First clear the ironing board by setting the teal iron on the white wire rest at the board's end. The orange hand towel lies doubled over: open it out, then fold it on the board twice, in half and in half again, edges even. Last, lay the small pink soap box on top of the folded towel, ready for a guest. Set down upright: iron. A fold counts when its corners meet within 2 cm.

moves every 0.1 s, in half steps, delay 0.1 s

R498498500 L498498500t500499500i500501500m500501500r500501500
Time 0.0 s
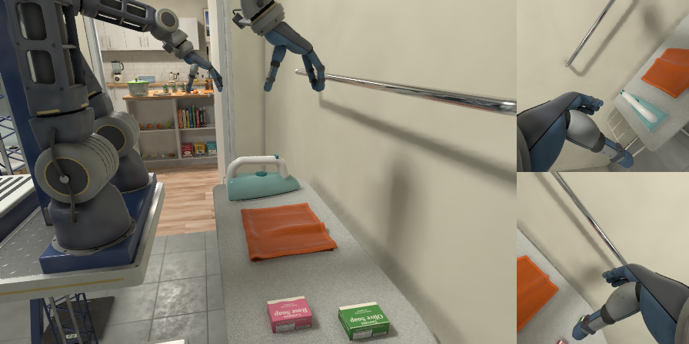C521 R516515407500600500598500518080t513490603i518589604m503590605r489590602e410460390 L454525503500600500402500482080t513510603i518411604m503411605r489410602e363467455

L502502500500496500500t500489501i500512501m500512500r500512500
L506508499500492500500i500513501
L516518500500484500500t500493501i500506501m500511500r500511500
L524526500500474500500t500495500i500503500
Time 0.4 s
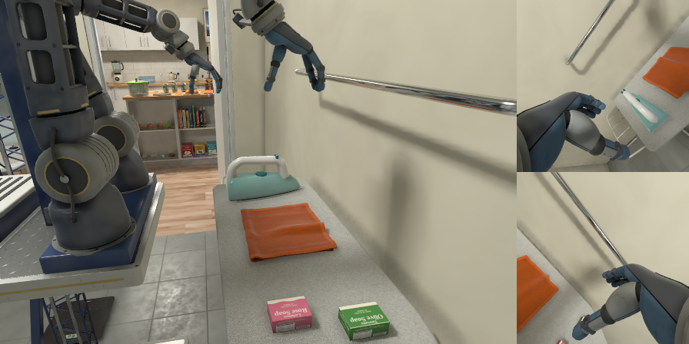C521 R516515407500600500598500518080t513490603i518589604m503590605r489590602e411460390 L456527503500600500402500478066t513501604i518423605m503421605r489421602e364467454

L532532499500468500500t500494500i500503500m500501500
L536536500500464498500t500485500i500509500m500502500
L536536500500464498500t500495500i500501500m500502500
L536536500500464500500t500503500m500501500
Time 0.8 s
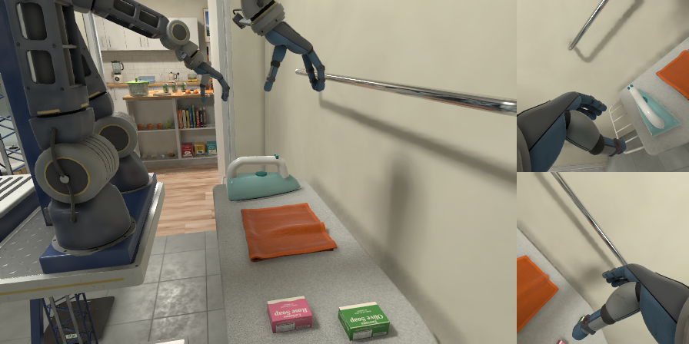C521 R516515407500600500598500518080t513490603i518589604m503590605r489590602e411460390 L462533503500600500409500458057t513494605i518426606m503424605r490424602e373464450

L536536500500464500500
L536536502500462500500m500499500
L536536502500462500500
L536536500500464500500
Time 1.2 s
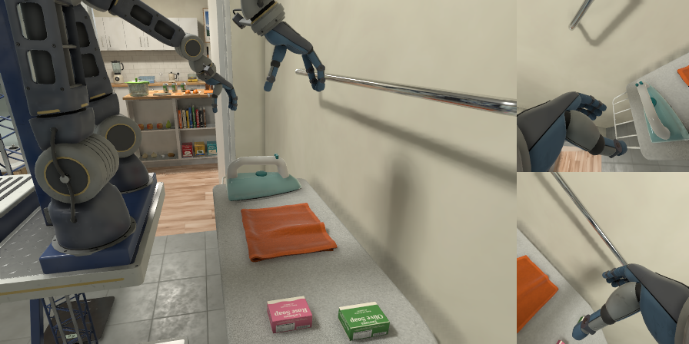C521 R516515407500600500598500518080t513490603i518589604m503590605r489590602e411460390 L470541503500600500423500436059t513496605i518425606m503425605r490424602e387461447

L536536498500464500500
L536538498500462498500
L538538500500462498500
L538536500500464498500
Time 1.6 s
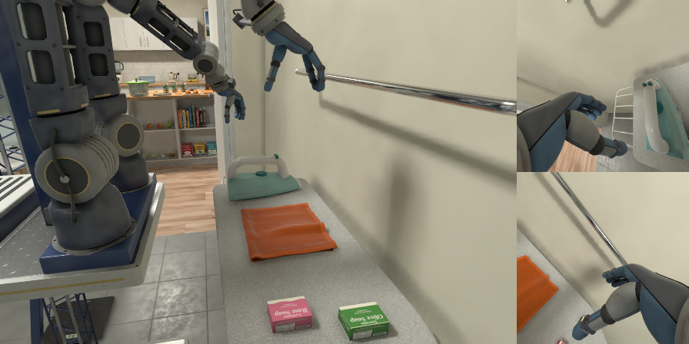C521 R516515407500600500598500518080t513490603i518589604m503590605r489590602e411460390 L478549503499600500443499418059t513497605i518425606m503424605r490424602e400460451

L538534500500464498500
L538534500500462498500
L536534500500462498500
L536536500502464500500e569528579
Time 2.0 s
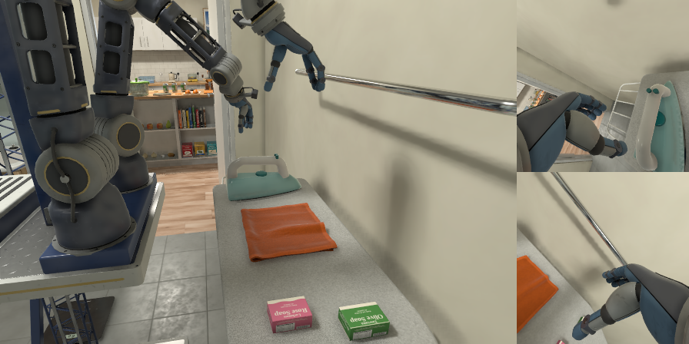C521 R516515407500600500598500518080t513490603i518589604m503590605r489590602e411460390 L487557503500600499467499406059t513497605i518425606m503424605r490424602e412462468

L536536500502464500500e571534571
L536536500500462498500
L534534499500464498500
L534534501500466500500
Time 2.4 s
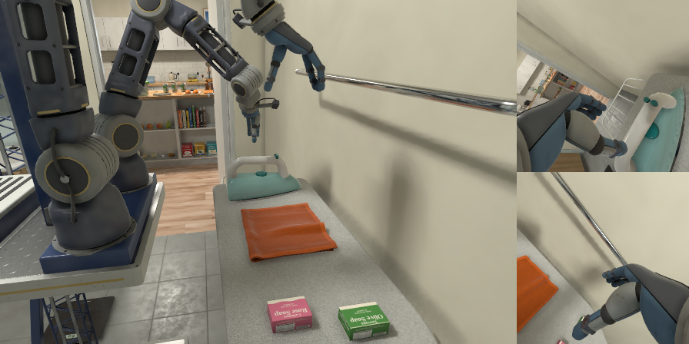C521 R516515407500600500598500518080t513490603i518589604m503590605r489590602e410460390 L496566503500600500497500400059t513497605i518425606m503424605r490424602e427469482

L528528501500472500500
L518520500500480500500
L508510499500490500500
hold
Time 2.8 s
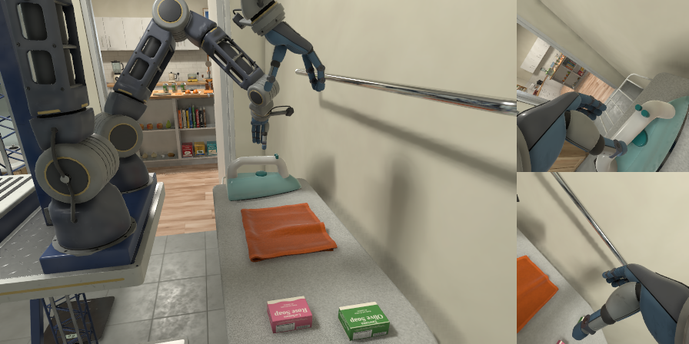C521 R516515407500600500598500518080t513490603i518589604m503590605r489590602e410460390 L501571504500600500515500401059t513497605i518425606m503424605r490424602e439476487

hold
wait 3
L496496500
hold
hold
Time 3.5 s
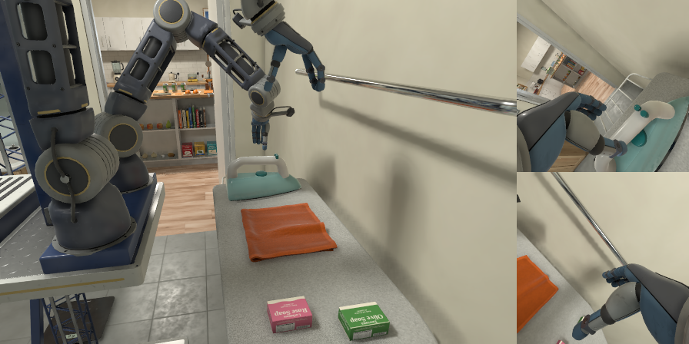C521 R516515407500600500598500518080t513490603i518589604m503590605r489590602e410460390 L502572504500600500516500401059t513497605i518425606m503424605r490424602e439476488

L498500500m500501500r500501500
L500512498t500497500r500503500
L500526498500498500500t500489500i500505500m500503500r500505500
L500540498t500496500i500503500m500505500r500505500
L500548500t500497500i500503500m500505500r500504500e528526519
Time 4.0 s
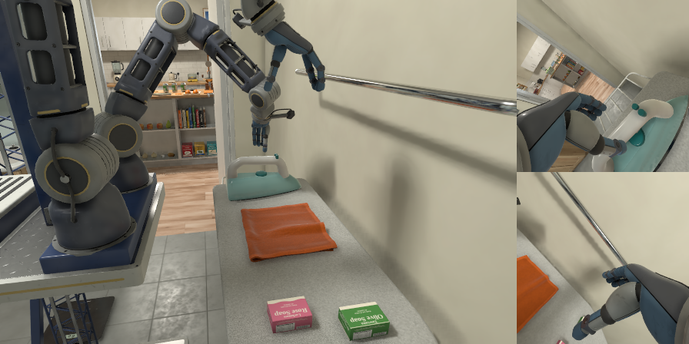C521 R516515407500600500598500518080t513490603i518589604m503590605r489590602e410460390 L502575503500600500516500401055t513494605i518426606m503425605r490426602e441477488

L500548500i500499500m500501500r500503500e526526521
L498544500t501489499i500505500m500502500
L498534498t500499500i500503500m500502500
L498524498t500492499i500505499m500504499
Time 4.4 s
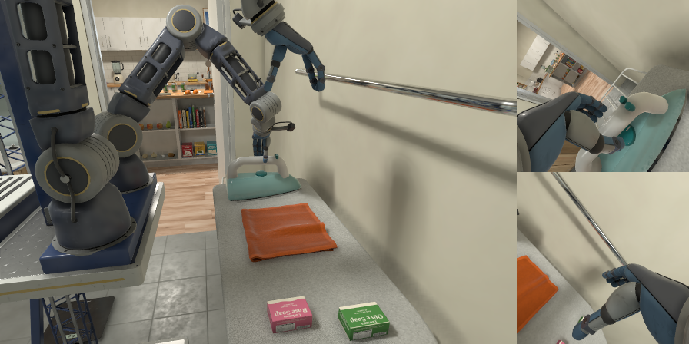C521 R516515407500600500598500518080t513490603i518589604m503590605r489590602e410460390 L502585503500600500517500401047t513489605i518429606m504429605r490431602e447483492

L498512500t499505500i500500499m500501500
Lt500504500i500499500
hold
Lt500496500i500505500m500505500r500505500
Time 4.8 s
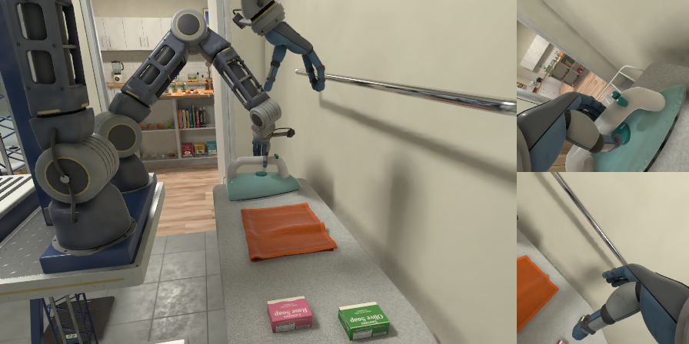C521 R516515407500600500598500518080t513490603i518589604m503590605r489590602e410460390 L502588503500600500517500401043t512488604i518432605m504432605r490431602e449484492

Lt500495500i500505500
Li500505500m500505500r500505500
Lt500496500i500505500m500505500r500505500
Lt500496500i500505500m500505500r500505500
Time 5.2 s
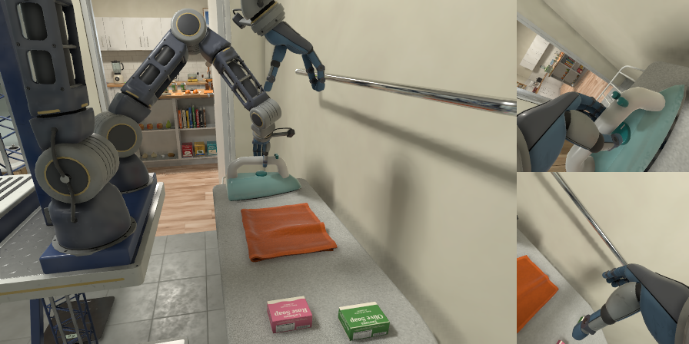C521 R516515407500600500598500518080t513490603i518589604m503590605r489590602e410460390 L502588503500600500517500401036t513485605i518436605m504436605r490436602e448484492

Lt500496500i500505500m500505500r500505500
Lt500496500i500505500m500505500r500505500
Lt500496500i500505500m500505500r500505500
Lt500496500i500505500m500505500r500506500
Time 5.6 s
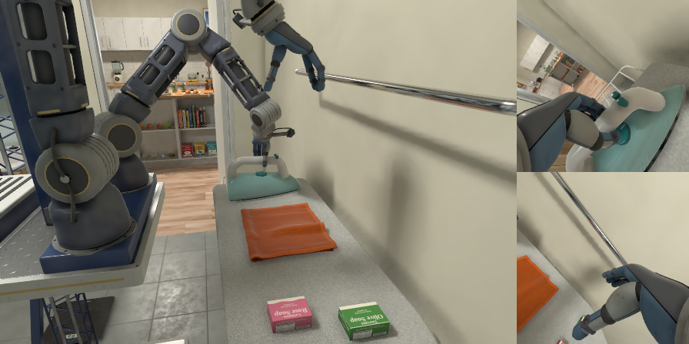C521 R516515407500600500598500518080t513490603i518589604m503590605r489590602e410460390 L502588503500600500517500401026t513481605i518442605m504442605r490442602e448484492

Lt500501500i500505500m500505500r500505500
Lt500499500i500501500m500501500r500501500
Lt501487497i500506498m500502499r500503499
Lt502475492i500511496m500505497r500504499
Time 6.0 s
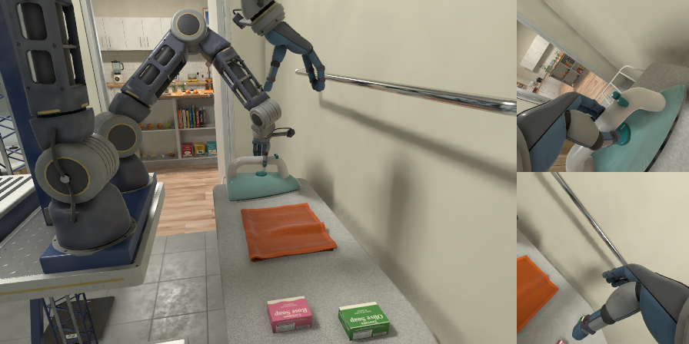C521 R516515407500600500598500518080t513490603i518589604m503590605r489590602e410460390 L502588503500600500517500401023t513481605i518446606m504446606r489445603e448484492

Lt503469488i499516494m500508496r500505498
L498494500r501506498
L498486500i499516494m500509497
L498476500
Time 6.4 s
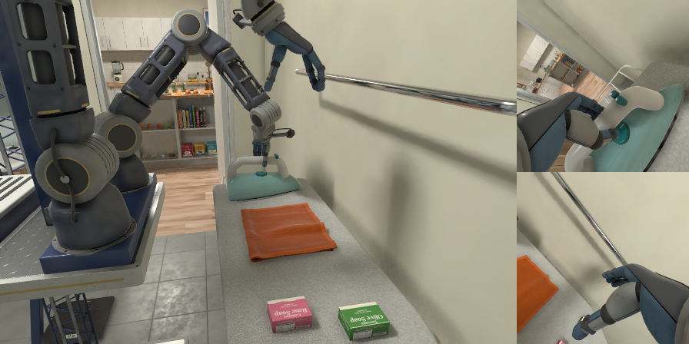C521 R516515407500600500598500518080t513490603i518589604m503590605r489590602e410460390 L502589503500600500516500401017t513477604i517447605m503447605r489446602e449484492

L498462500
L498454500
L498450500
L500460500
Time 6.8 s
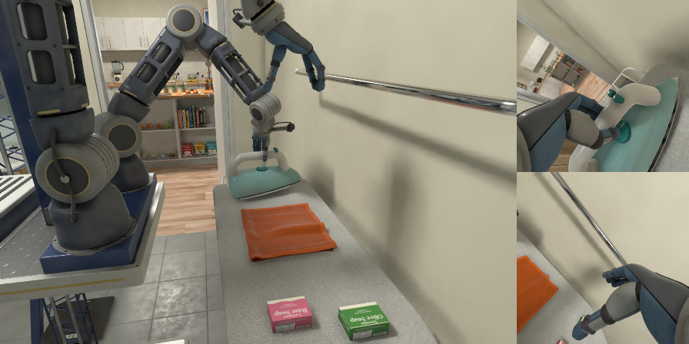C521 R516515407500600500598500518080t513490603i518589604m503590605r489590602e410460390 L502583503500600500516500401017t515477604i517446605m503447605r490446602e446482491

L498474500
Lt500473489
hold
hold
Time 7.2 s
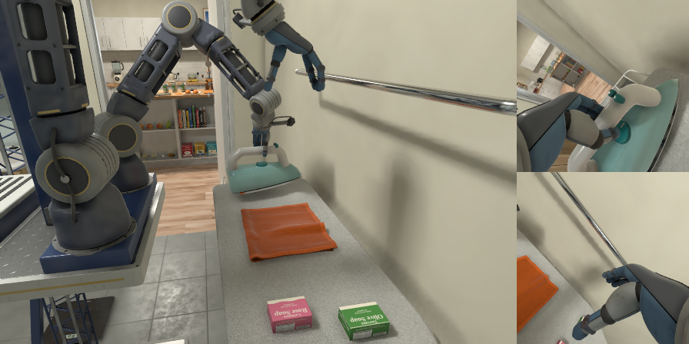C521 R516515407500600500598500518080t513490603i518589604m503590605r489590602e410460390 L502579503500600500517500401017t515477604i517446605m503447605r490447602e444479489

hold
hold
L498494498
Lt499473489
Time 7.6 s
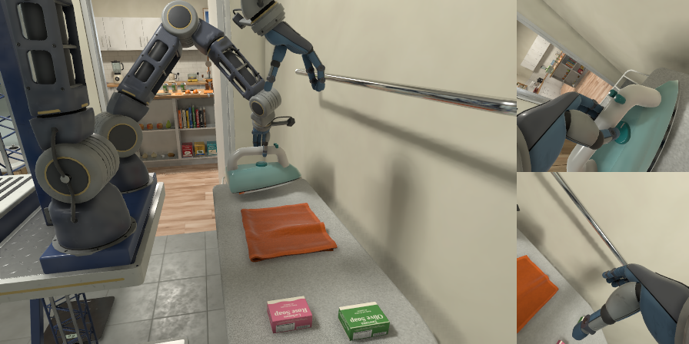C521 R516515407500600500598500518080t513490603i518589604m503590605r489590602e410460390 L502580503500600500517500401017t514477604i517446605m503447605r490447602e444480489

hold
hold
L495490514e497504512
L493490529e492504517
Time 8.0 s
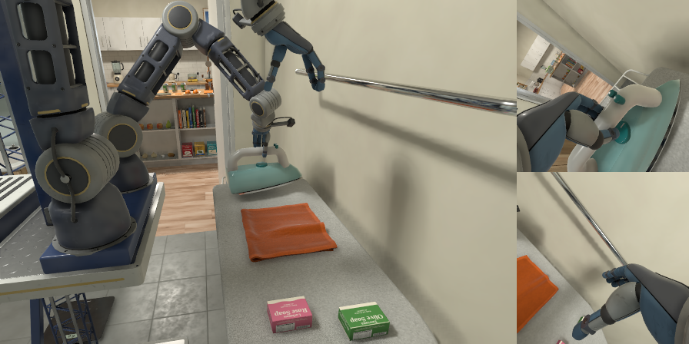C521 R516515407500600500598500518080t513490603i518589604m503590605r489590602e410460390 L502580503500600500516500401017t514477604i517446605m503447605r490446602e444480489

L489492551
L483492569
L482492583
L481490587
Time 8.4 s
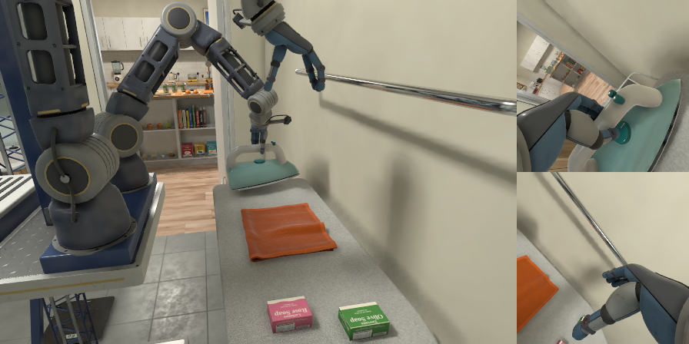C521 R516515407500600500598500518080t513490603i518589604m503590605r489590602e410460390 L500580515500600500517500401017t513476604i517446605m503447605r490446603e441480494

L481492587
L479492586e479508534
L480492584
L482494583
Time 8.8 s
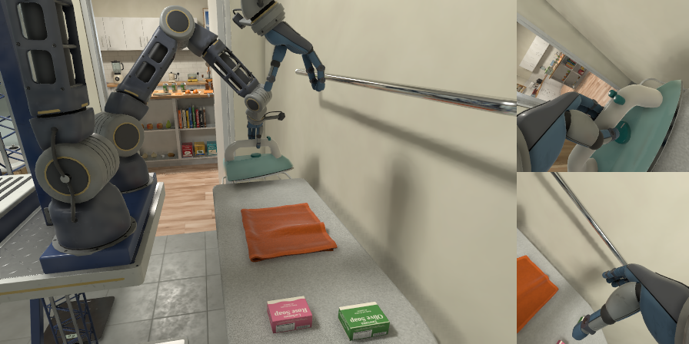C521 R516515407500600500598500518080t513490603i518589604m503590605r489590602e410460390 L496580534500600500517500401017t513476604i517446605m503447606r490446603e437481500

L485504569t499473489m501509496r500506498
L489516551
L491526533
L494532518e510526525
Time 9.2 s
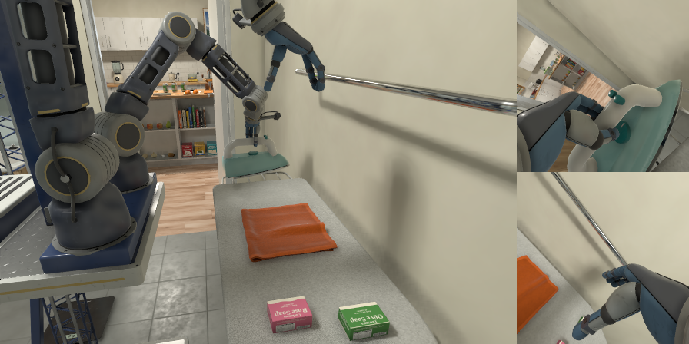C521 R516515407500600500598500518080t513490603i518589604m503590605r489590602e410460390 L494583547500600500517500401017t513476604i517446605m503447605r489446603e435484506

L497530510
L497524506
L498514502
L498508498
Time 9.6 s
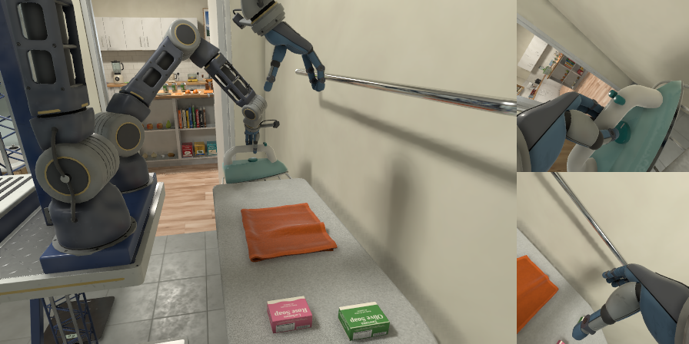C521 R516515407500600500598500518080t513490603i518589604m503590605r489590602e410460390 L493592550500600500516500401017t513476604i517446605m503447606r489446603e437489510

L498504498
L496502498
hold
hold
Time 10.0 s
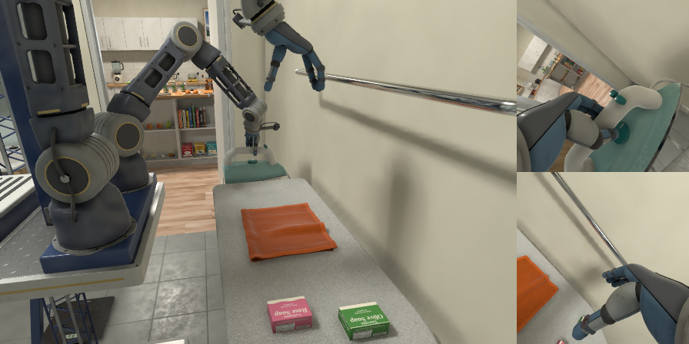C521 R516515407500600500598500518080t513490603i518589604m503590605r489590602e410460390 L493594550500600500516500401016t513476604i517447605m503448605r489447602e438490511

hold
L496498500
L496508500t499480493i500512496m500506497r500504499
Lt500494498i500504499m500501499r500501500
Lt501505501i500497501m500496501r500497500
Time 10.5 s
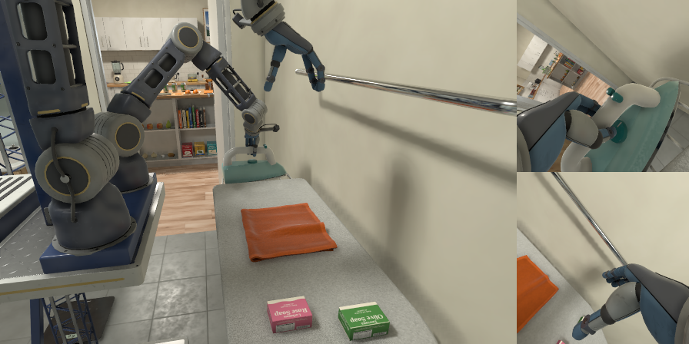C521 R516515407500600500598500518080t513490603i518589604m503590605r489590602e410460390 L493595550500600500517500401009t511472603i517449604m504451604r489449602e439491511

Lt501508501i500494501m500493502r500495500
Lt501508501i500493500m500492501r500493500
Lt501516501i500485500m500487501r500487501
Lt501512501m500487500
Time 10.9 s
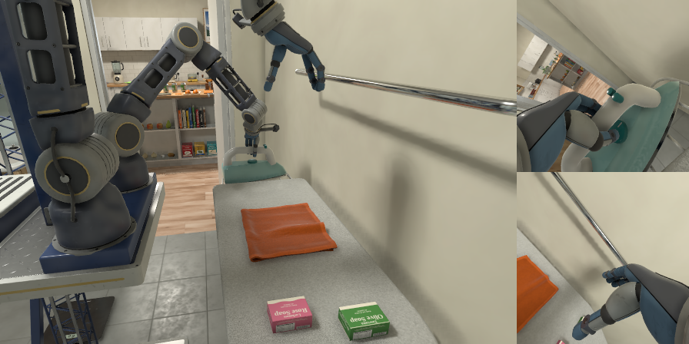C521 R516515407500600500598500518080t513490603i518589604m503590605r489590602e410460390 L493595550500600500517500401023t512479604i518443605m503444605r489443602e439491511

Lm500490500r500490500
Lt500503500
Lm500498500
hold
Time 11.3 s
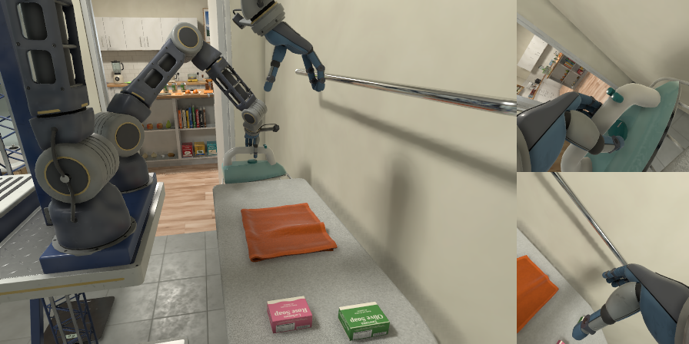C521 R516515407500600500598500518080t513490603i518589604m503590605r489590602e410460390 L493595550500600500517500401045t513490605i517432605m503432605r489432602e439491511

hold
R498500498t500505501i500495501m500494500r500494500 L498496500
R500506496500496500500t500512501i500488501m500488500r500488500 L498488500
R505516494500490500500i500487501m500488500r500488500 L498476498
R511528491500484498500t500512500i500489500m500488500r500489500 L498458498
R517540486500478498500t500511500i500489500m500488500r500488500 L498446498500502500500
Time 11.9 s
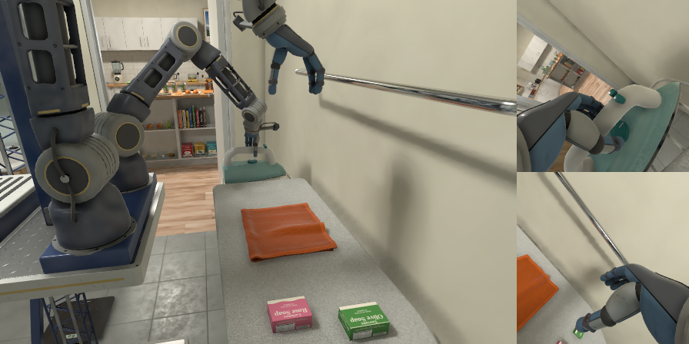C521 R517517406500600500598500521067t513499605i518578606m503579605r490579602e412460390 L493593550500600500517500401046t513490605i517432605m503432605r489431602e438490511

R520550484502472500500t500512500i500489500m500488500r500488500 L501440494500504500500
R522552484502470500500t500502500i500501500m500498500r500494500 L506442484500506500500t500493500i500506500m500506500r500506500
R522552484502470498500t500510499i500497499m500498499r500495500 L514456463498512500500t500496500i500502500m500501500e484476478
R520552482500470498500t500503500i500495500m500495500r500496500 L522472438498522500500t501487498i500507499m500503499r500506500e490480479
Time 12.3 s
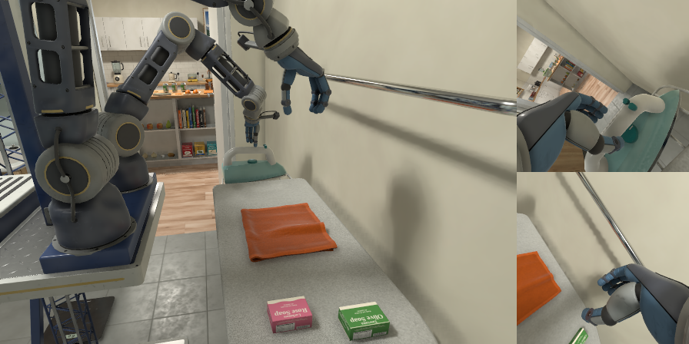C521 R521527403500600501592500539044t513511605i518567606m503567605r490567602e419460390 L494582548500600500514500401044t513489605i517433605m503433605r489432602e434483506

R520554482500470498500t500504500i500495500m500495500 L530488419496530500500t500496500i500505500m500505500r500505500
R522554484500470498500t500499500i500499500m500498500 L537496405496536500500t500497500m500505500r500505500
R522552484500470498500t501513498i500494499m500498499 L540500399496538502500t499499501i500503501
R522552482500470500500t500499500i500499500m500499500 L540500397496538502500t499500500i500501500m499500500e514494477
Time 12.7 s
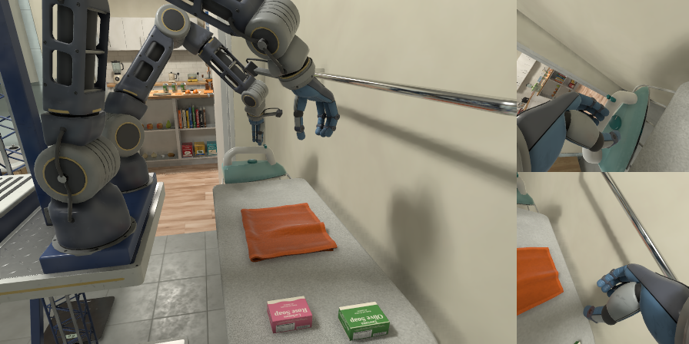C521 R526538400501600501581499558037t513515604i518564605m503564605r490563602e431462390 L500578532500600498494498400030t513481604i517439605m503438605r489440602e433479500

R522552482500470500500t500508499i500494499m500497500 L540500397496536500500t501488497i500507498m500503499e514498481
R522552484502472498500t499496501i500501501m500500501 L540500399496536500500t500498500i500502500m500503500e518500484
R522552484502472498500i500501500 L540500401496538502500t501492498i500505499e522502484
R522552484500470498500 L540504399496538502500t499504501i500498501e526506484
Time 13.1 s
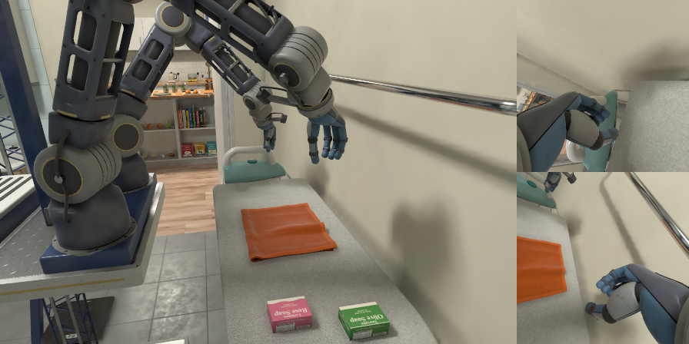C521 R531550397501600502567498574028t513520604i518560605m503562605r490563602e445467387 L509579511498600496467495406020t513475603i517444604m503441605r489442602e437479496

R522554484500470500500 L540512399496538502500e533514487
R520552484500470500500i500501500 L540520401496538502500e541520490
R520552482500472498500 L542524402496536504500e547526491
R522552484502472498500 L542526400498536504500e551532491
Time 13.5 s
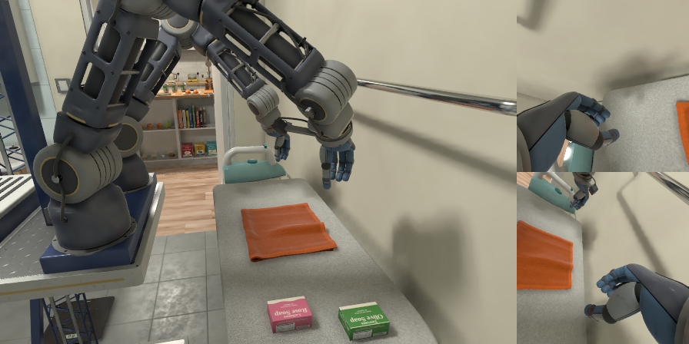C521 R536561393500600503549497587033t512517605i518562605m503563606r490563602e458474383 L518581490495600494442492419023t513478604i517443605m503442605r489442602e443481493

R522552484502470500500 L542526400498536504500
R522552484500470500500 L542526402496538504500
R522552484500472498500 L542526402496538504500
R521552486500472498500 L540528401498536504500e556546481
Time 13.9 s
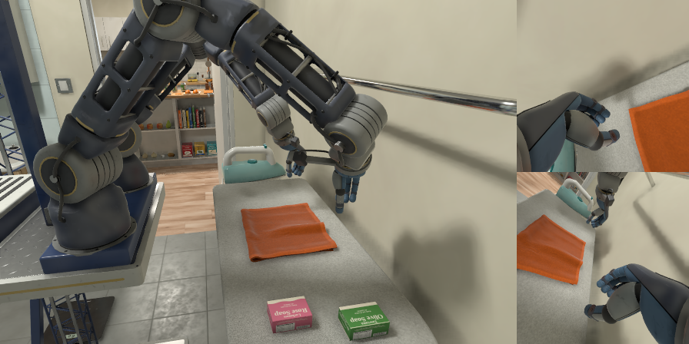C521 R541573390500600504529497596033t512517605i518563605m503563606r490563602e470484378 L527587468490599494423488438024t512479604i517443605m503442605r489442602e454488490

R522552484500470498500 L540528399498536504500
R522554484502470500500 L542528402496538504500
R522552484502472500500 L542526402496538504500
R522552484500472498500 L540526401498536504500e551558467
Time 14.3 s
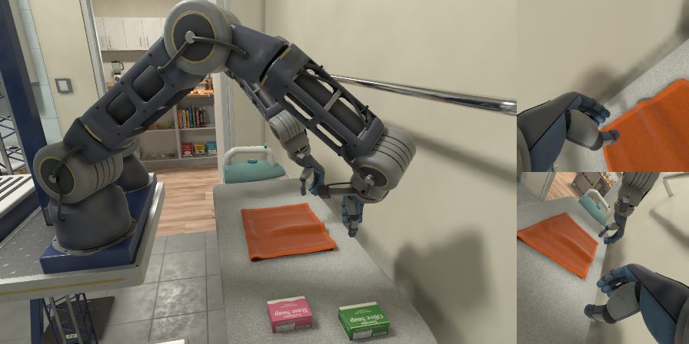C521 R546583387500600504511496599033t512517605i518563605m503563606r490563602e481496374 L535593450485599495411485458024t512479604i517442605m503442605r489442602e466498485

R520550484500472498500 L537528405498534502500
R517546486500474500500 L532532415498532502500
R513534489500480500500 L523534428498528504500
R509522495500488498500 L516532443498524504500
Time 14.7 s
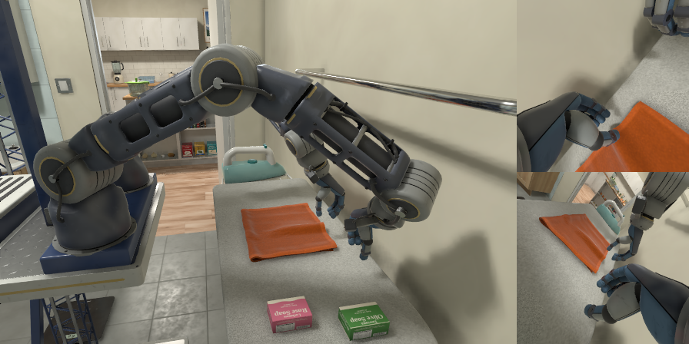C521 R551596383499600505488495599033t512517605i518563605m503563606r490563602e489510371 L544600427481598498403481486024t512479604i517442605m503442605r489442602e476509477

R502508498500494498500 L508526463498516502500
R500502500500498500500 L502518478500510500500
R498498500 L499508490
hold
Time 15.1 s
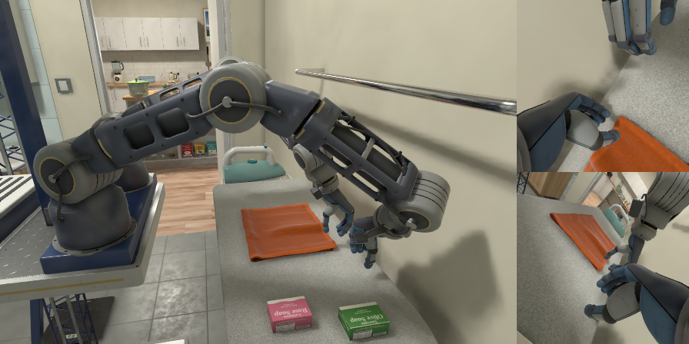C521 R552599382499600505482495598033t512517605i518563605m503563606r490563602e491515370 L547606418479598500402479499024t512479604i517442605m503442605r489442602e480517472

hold
hold
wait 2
R498494502 L498496502
hold
